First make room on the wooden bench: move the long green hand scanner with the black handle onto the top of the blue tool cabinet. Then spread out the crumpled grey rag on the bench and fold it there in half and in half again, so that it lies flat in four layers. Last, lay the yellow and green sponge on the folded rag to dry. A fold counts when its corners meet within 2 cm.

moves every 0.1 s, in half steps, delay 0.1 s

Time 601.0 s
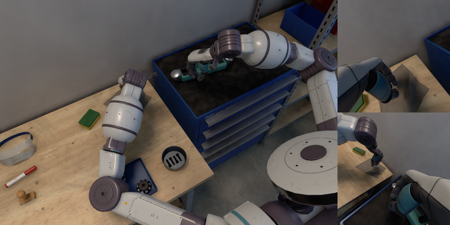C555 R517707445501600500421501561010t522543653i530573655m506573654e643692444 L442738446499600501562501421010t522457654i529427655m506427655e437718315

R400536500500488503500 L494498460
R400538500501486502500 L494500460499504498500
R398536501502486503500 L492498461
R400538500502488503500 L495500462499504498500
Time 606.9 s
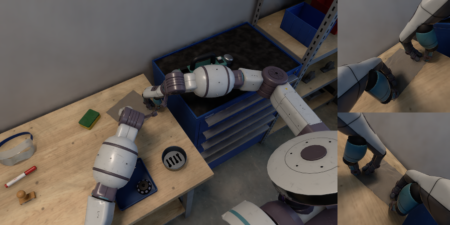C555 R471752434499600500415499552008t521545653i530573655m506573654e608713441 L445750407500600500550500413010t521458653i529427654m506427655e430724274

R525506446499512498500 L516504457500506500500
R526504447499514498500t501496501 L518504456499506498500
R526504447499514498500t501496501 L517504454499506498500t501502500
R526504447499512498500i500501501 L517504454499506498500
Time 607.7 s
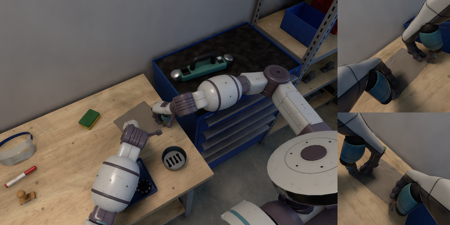C555 R483752411500600500426500567004t522547652i529571654m506572654e608712441 L452751388500600500542500409011t521458653i529427654m506427655e431720255

R515504470499508498500t500501500 L508504477
R508504487t500498501i500501500 L505504489
Rt499497501m500501500
Ri500502501 L500504500499500498500
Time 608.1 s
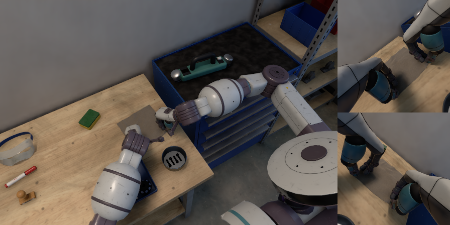C555 R485752406500600500429500571001t522549652i529570653m506571654e607711441 L454751384499600500540501408009t522457653i530427654m506427655e432719251

Rt499497501m500501501
hold
R498498501t500495501i501504501m500503501 L498498501t500506501i499496500m500497500
R498486501t500488501i501512501m500511501 L498486501t500511500i499493500m500493500
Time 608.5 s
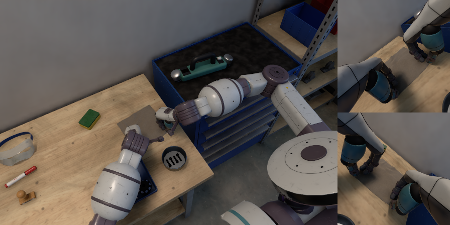C555 R485752406500600500429500571005t522546652i529571654m506572654e607711441 L454750384500600500540500408011t521458654i530426654m506426655e432719251

R498472501t500480501i500519501m500516500 L498472501t500513500i500490500m500490500
R498460501t500480500i500519500m500516500 L500460500500498500500t500510499i500489500m500489500
R492460513t500486500m500513500 L492460513t500509499i500489500m500489500
R477472533m500507500 L479472532500498500500t500508500i500490500m500490500
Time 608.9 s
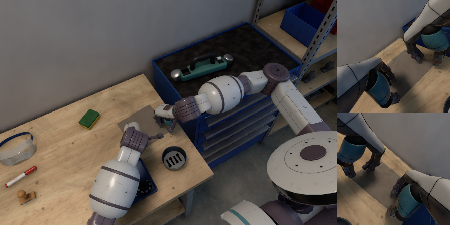C555 R485745407500600500429500571045t522525653i530592655m506590654e606707440 L453743385500600500541500409037t521472653i530414654m506414654e431719254

R464486553 L465486551500496500500i500493500m500493500
R456496563 L456496563e494506561
R461500556501502502500 L461500556498496501500e495504555
R471502542 L473500541
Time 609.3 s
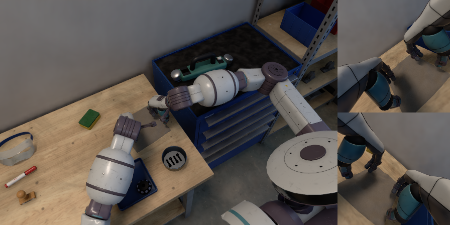C555 R476743419501600499429501571050t521523653i530593654m506593654e603706439 L445741397501600499543499410050t521477654i530407654m506407655e430720266

R483500524 L484498526501498502500
R494500509
L498500501
hold
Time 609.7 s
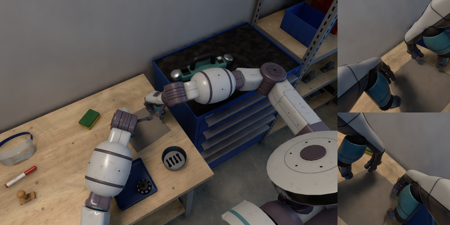C555 R474743422500600500430500571050t521523653i530593654m506593654e602706439 L443741400500600499544499410050t521477654i530407654m506407655e430721269

R500500500
R497508502500498500500 L497510500
R492522503500496500500 L492526496500496500500
R491530504500496500500 L490534497
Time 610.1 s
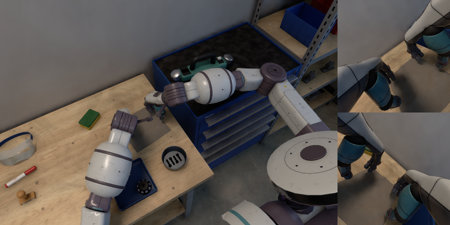C555 R473745422500600500429500570050t521523653i530593654m506593654e602707439 L442743400500600499545499411050t521477654i530407654m506407655e430721268

R495530503 L493530497
R498528501 L497528500
R500526500 L500526500
R500518500 L500520500
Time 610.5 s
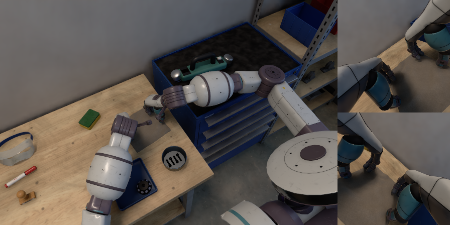C555 R473751423500600500428500569050t521523653i530593654m506593654e602711439 L441750400500600499545499411050t521477654i530407654m506407655e430723267

hold
L500504497500498500500
R500502500
L500504500500500500500
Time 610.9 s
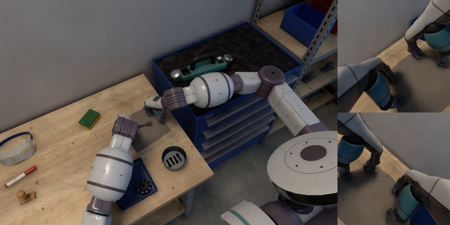C555 R473752423500600500428500569050t521523653i530593654m506593654e602711439 L441751399500600500546500411050t521477653i530407654m506407654e430724266

hold
Rt500502500i500499500m500499500 Lt500496499i500501500m500501500
R500504500t500506500i500495500m500495500 Lt500492500i500504500m500505500
R500506500 L500506500t500493500
R498508501i500495500m500495500 L500508500i500504500m500505500
Rt500504500i500495500m500495500 Lt500496500i500504500m500504500
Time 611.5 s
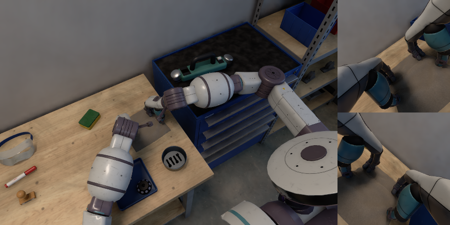C555 R473752423500600500428500569042t521526653i530589654m506588654e602711439 L442750399500600500546500411040t521472653i530411654m506412654e430724266

Rt500504500 L497508502t501496500i500504500m500504500
R500510503t500505500i500495500m500496500 Lt501495500i500504500m500504500
Rt500506500i500495500m500496500 Li500504500m500504500
R497510502t500506500i500495500m500496500 Lt500494499i500504500m500504500
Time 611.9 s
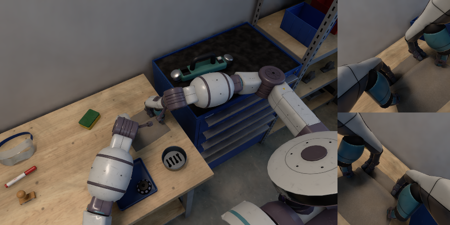C555 R473752422500600500428500569035t521528654i530583655m506583654e602711439 L441750399500600500546500411033t521469654i530415654m506416654e430724266

Rt500507499i500495500m500496500 L500510503t500494499i500504500m500504500
R497510502t501508499i500495500m500496500 Li500504500m500504500
Ri500495500m500496500 Lt501496500i500504500m500504500
Rt500505500i500495500m500496500 L500508503i500504500m500504500
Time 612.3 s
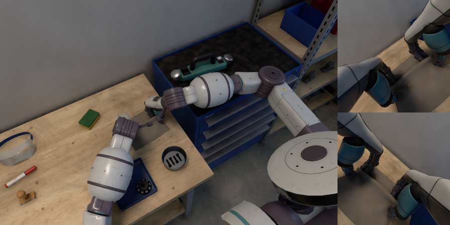C555 R473752423500600500428500570024t521534653i530578655m506578654e602711439 L442751400500600500546500411023t521465653i530420654m506421654e430724266

R497508500t500504500i500494500m500495500 Lt501497500i500504500m500504500
R497510500i500494500m500495500 L500510503t501496500i500504500m500504500
Rt500505500i500494500m500495500 Lt501495500i500504500m500504500
R498510501i500494500m500495500 Li500505500m500504500
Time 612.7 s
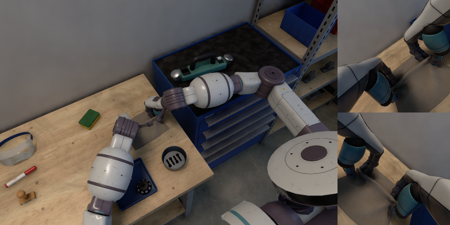C555 R472752422500600500428500570015t521538653i530573655m506572654e602711439 L442751400500600500546500411017t521463653i530424654m506426654e430724267

Rt500505500i500493499m500495500 L500508503t501494500i500505500m500504500
Rt500505500i500493499m500495500 Lt501494500i500505500m500504500
Rt500505500i500493499m500495500 Lt500494500i500505500m500505500
R498510501t500505500i500495500m500495500 L498510501t500493500i500505500m500505500
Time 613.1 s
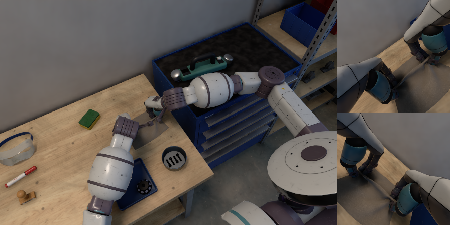C555 R472752422500600500428500569003t521543653i530565655m506566654e602711439 L442750400500600500546500411007t521458654i530430655m506431654e430724267

Rt500506500i500495500m500495500 Lt500493499i500505500m500505500
Rt501507500m500496500 Lt500492499i500506500m500505500
Rt501508499m500497500 Lt501492499i500506499m500505500
Rt501509497i499495498m500498499 Li500506499
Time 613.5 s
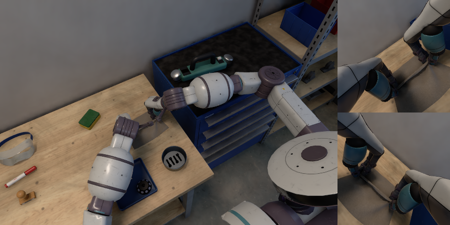C555 R472752422500600500428500569000t521544655i530562655m506562655e602711439 L442750400500600500546500411000t521454654i530435655m506437655e430724267

Rt503523492i499487495m500493497 Lt501491498i500507498m500503499
Rt504534486i498479490m501490494 Lt502477492i499516494m501507496
Rt505539483i498477489m501489494 Lt504465485i498524489m501511494
R498510504 L498510501t505462483i498526488m501512494
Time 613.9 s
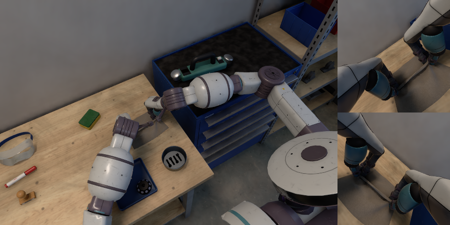C555 R472752422500600500428500569000t521545654i531561654m506559654e602711439 L442750400500600500546500411000t521453654i530437655m506439654e430724267

R498508504 L500508503
R498506504 L500506503
R498504504t505537484 L500504503
R500492500496500498500 L500492500496500498500
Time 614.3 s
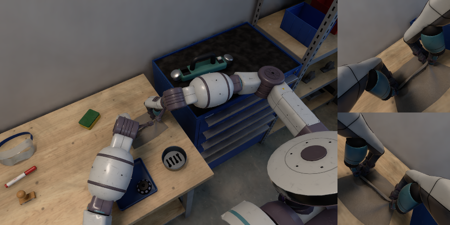C555 R472752422500600500428500569000t521546654i531561655m505559654e602711439 L442750400500600500546500411000t521453654i530437655m505440654e430724267

R504476495491500494500 L504474495491500494500
R508462490488500489500 L508460490488500489500
R513454484484500487500 L511452485484500487500
R515454480480500485500 L512454479480498485500
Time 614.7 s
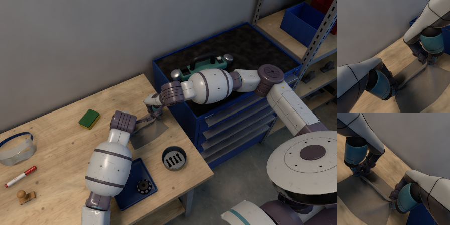C555 R474745419507599490429512569000t521546654i531562655m505559654e600707438 L444743397507599491545489412000t521453654i530437655m505440654e430722271

R517460478477500482500 L517460478476500483500
R517464476475500481500 L518464477475500481500
R519468475475500481500 L519466475475500481500e500478534
R517472478480500485500 L518470477477500485500
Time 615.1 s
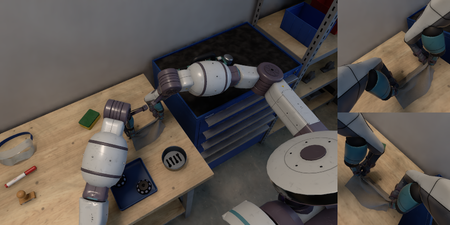C555 R479737413520594473431533565000t521546654i531562655m505559654e596703437 L448735391520595474543468415000t521452654i530437655m505440654e430718278

R513478484485500489500 L513478484482500488500
R508488490490500492500 L509488491490500492500
L502496496
L499498498497500500500
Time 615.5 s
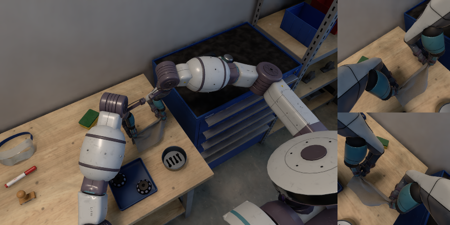C555 R481733411525591466433542562000t521546654i531562655m505559654e595702436 L451731388525591466540459418000t521452654i530436655m505440654e430716281

hold
hold
hold
hold
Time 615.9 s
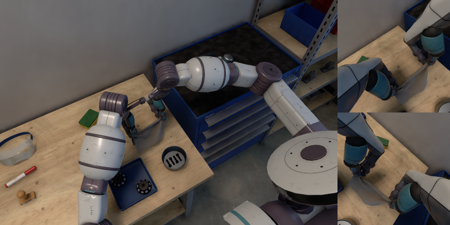C555 R481733411525591466433542562000t521546654i531562655m505559654e595702436 L451731388525590466540458419000t521452654i530436655m505440654e430716282

hold
hold
hold
hold
hold
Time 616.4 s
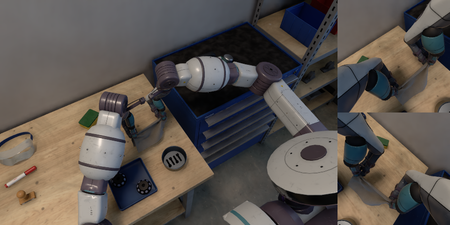C555 R481733411525591466433542562000t521546654i531562655m505559654e595702436 L450731388525591466540458419000t521452654i530437655m505440654e430716282

hold
hold
hold
hold
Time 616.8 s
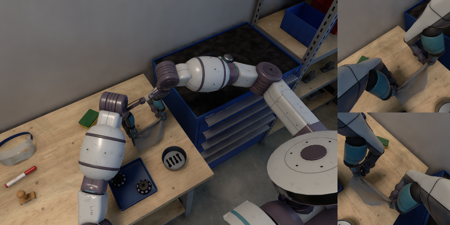C555 R481733411525591466433542562000t521546654i531562655m505559654e595702436 L451731388525591466540458419000t521452654i530436655m505440654e430716282

Lt505464484
hold
hold
hold
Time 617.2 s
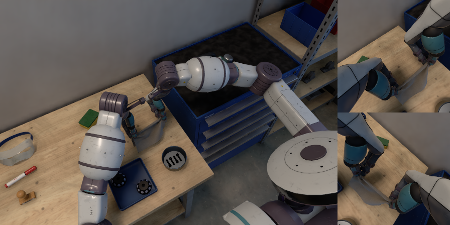C555 R481733411525591466434542562000t521546654i531562655m505559654e595702436 L450731388525591466540458419000t521451654i530436655m505440654e430716282

hold
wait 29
R487506516 L487508516
R474512533 L474514533
R466518546 L465520544
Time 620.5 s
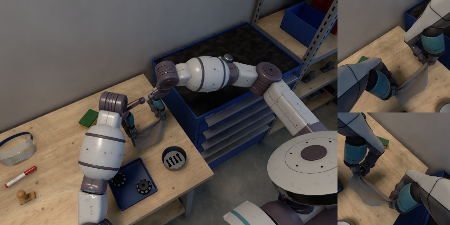C555 R479734413525591466433542562000t521546654i531562655m505559654e593702435 L449732390525591466540458419000t521451654i530436655m505440654e430717285

R463518548 L463522548
R465518547 L465520547
R468518545 L468520545e505500538
R466520546 L466522546e505500535
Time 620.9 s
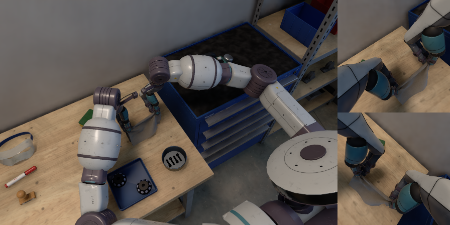C555 R471738423525590466434542562000t521546654i531562655m505559654e587703432 L441736401526590465540457419000t521451654i530436655m505440654e431718293

R465524547 L463522545e506500533
R466526546 L465526547e508506536
R468528545 L465526544e508508536
R469528544 L469526544e509508537
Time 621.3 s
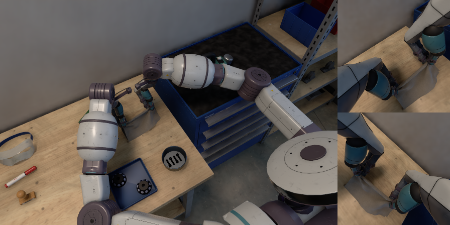C555 R464743433525590465434542562000t521546654i531562655m505559654e580705429 L434741411526590465540457419000t521451654i530436655m505440654e433719302

R470528541 L470526541e510506535
R472524537 L474526536e509506530
R476522532 L476524529e507504524
R480518527e474494484 L478520525
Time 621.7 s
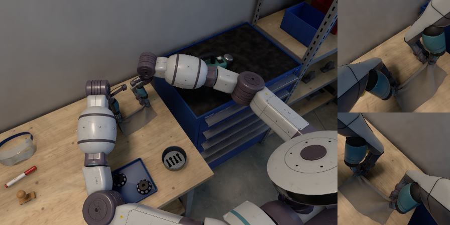C555 R458749442525590465434542562000t521546654i531562655m505559654e573706424 L428747419526590465540457419000t521451654i530436655m505440654e435720309

R485514523e479484488 L482514523
R490508514e490486492 L490508514
hold
hold
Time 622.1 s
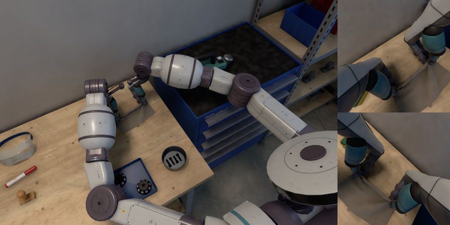C555 R455752446525590466434542562000t521546654i531562655m505559654e570704422 L424750423526590466540458419000t521451654i530436655m505440654e436720312

R502500499
hold
hold
hold
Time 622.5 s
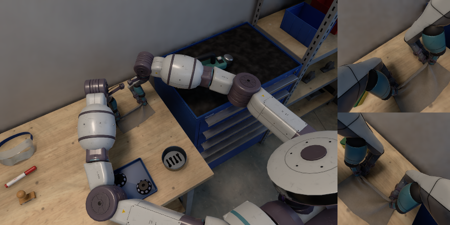C555 R455751446525591466433542562000t521546654i531562655m505559654e570704422 L424750423526590466540458419000t521451654i530436655m505440654e436720312

R498498501t504532486i498481491m501494496 L498498501t504470486i498521490m501507495
R500496503t502512494i499498497m501508499e494486499 L498496501t502492495i499499499m501491499
R500494503t501489499i500517501m500521501e496480498 L497496502t500517500i499480500m500476501
R500494503t501480500i500519499m501526501e496484498 L498496504t500527500i499473499m500470502
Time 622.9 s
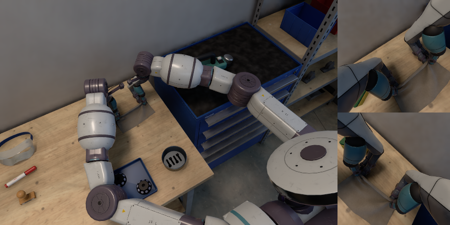C555 R455751446525591466434542562000t520548652i530566654m506567653e570702422 L424749423526590466540458419000t521451652i530431655m505431653e436720312

R498494501t501476501i500525500m500521501 L498494504t500530501i499474499m501477501
R497494502t500487501i500515500m500512501 L500496503500502500500t500516500i500484499
R492482510505500504500i500507500 L496496505503508500500t500505500i500490500m501490500
R487468516511500509500t500501500m500502500 L496490508506516501500i500494500m500492500
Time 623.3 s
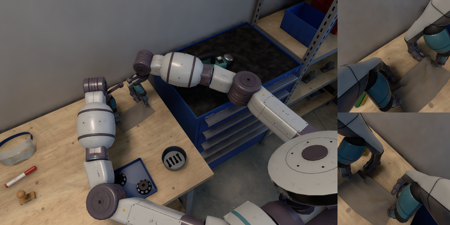C555 R454749447524591467433540563042t521526653i530589655m506588655e570700421 L423747424524591466538459417050t521478653i530407654m506408654e436719313

R490452517518500515500 L495482511507524500500i500495500
R501442512522498517500 L494474512509530499500i500501500m500499500
R522436499524498520500 L495472513512532499500i500503500m500503500
R541434486526500523500 L496476512512532499500
